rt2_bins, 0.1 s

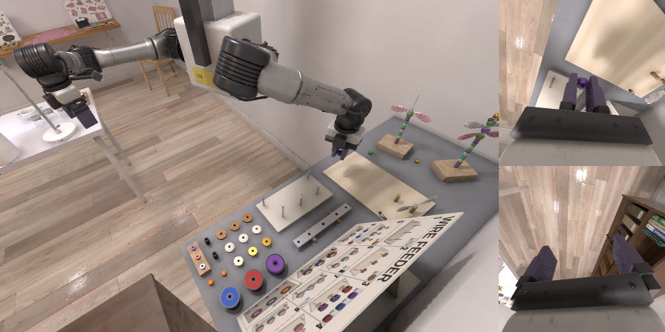R 559 -81 1087, 0 0 -100, 0 100 0, 94. L 118 585 913, 0 0 -100, -1 100 0, 17. Base. Camera 693 727 1450, -50 -48 -72, -61 79 -10

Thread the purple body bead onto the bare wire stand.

0 128 128 128 128 128 128 0 119 133 138 127 128 143 216 128 128 128
